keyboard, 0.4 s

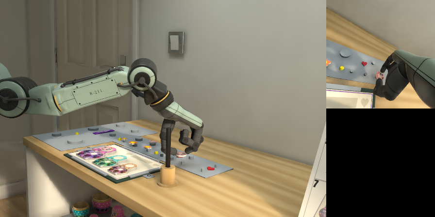R 60 308 971, 0 100 -1, 93 0 36, 13, tips 22 33 129, 23 77 131, 8 54 76, -13 52 67. Camera 1140, 0 18 98, 100 -3 0

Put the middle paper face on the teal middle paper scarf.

> a35 w1 e13 x13
